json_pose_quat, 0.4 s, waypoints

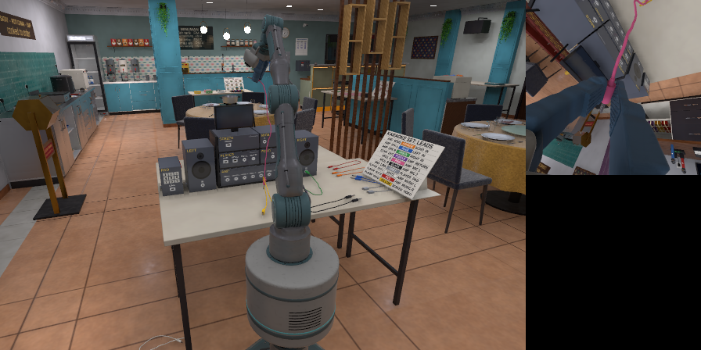R 589 8 1400, 42 21 -88, -72 67 -18, 11. Base. Camera -931 313 1511, 91 -20 -36, -22 -98 -1
{"arm": {"position": [0.589, 0.008, 1.400], "rotation": [0.240, -0.404, 0.883, 0.009], "gripper": 0.011}, "base": [0.000, 0.000, 0.000]}

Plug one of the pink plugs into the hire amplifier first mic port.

{"arm": {"position": [0.588, 0.008, 1.402], "rotation": [0.240, -0.405, 0.882, 0.010], "gripper": 0.000}}
